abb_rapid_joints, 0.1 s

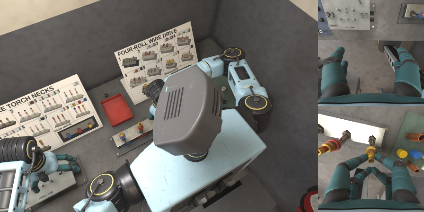R joints 72 33 -90 122 -107 90 -12, 334 -58 144, -1 0 -100, 19 -98 0, 9, tips 18 -12 129, 19 14 130, -19 6 130, -19 -4 131. L joints 63 125 -44 142 -63 92 -66, 243 374 333, 0 0 -100, 0 -100 0, 112, tips 19 66 131, 19 -66 131, -19 -66 131, -19 66 131. Torso joints 786. Base. Camera -87 165 1079, 45 -23 -86, -49 -87 -2
T_ROB_R: MoveAbsJ [72.4,32.9,-90.3,122.0,-107.5,89.8,-11.9], vmax, fine, tool0;
T_ROB_R: g_MoveTo 9.5;
T_ROB_R: Set_thumb [17.8,-12.0,129.3];
T_ROB_R: Set_index [18.6,13.7,130.4];
T_ROB_R: Set_middle [-18.6,5.9,130.4];
T_ROB_R: Set_ring [-18.6,-3.8,130.5];
T_ROB_L: MoveAbsJ [62.6,124.7,-44.0,141.9,-62.7,91.6,-66.2], vmax, fine, tool0;
T_ROB_L: g_MoveTo 111.7;
T_ROB_L: Set_thumb [18.6,66.1,131.0];
T_ROB_L: Set_index [18.6,-66.1,131.0];
T_ROB_L: Set_middle [-18.6,-66.1,131.0];
T_ROB_L: Set_ring [-18.6,66.1,131.0];
Set_torso [785.9];
Set_base [0.0,0.0,0.0];

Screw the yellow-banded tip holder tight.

T_ROB_R: MoveAbsJ [70.5,31.5,-88.3,120.8,-108.6,91.0,8.2], vmax, fine, tool0;
T_ROB_R: g_MoveTo 0.0;
T_ROB_R: Set_thumb [18.4,6.2,120.3];
T_ROB_R: Set_index [16.6,-18.2,110.4];
T_ROB_R: Set_middle [-18.6,-25.1,108.4];
T_ROB_R: Set_ring [-18.6,27.2,107.6];
T_ROB_L: MoveAbsJ [62.4,124.4,-43.9,141.7,-62.8,91.6,-66.1], vmax, fine, tool0;
Set_base [0.1,-0.1,0.0];
